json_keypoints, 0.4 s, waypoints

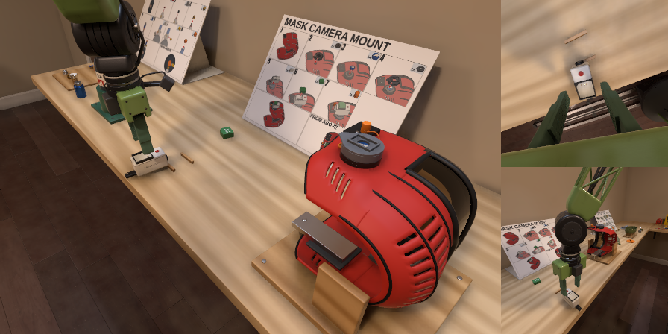R 857 241 72, 7 -4 -100, -56 -83 0, 54. Camera 382 -217 462, 74 32 -59, 40 -92 1
{"arm": {"points": [849.3, 246.0, 191.2, 878.3, 271.8, 71.7, 836.4, 210.3, 71.4]}}

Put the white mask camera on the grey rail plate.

{"arm": {"points": [853.2, 242.4, 144.3, 882.1, 268.3, 24.8, 840.2, 206.8, 24.5]}}
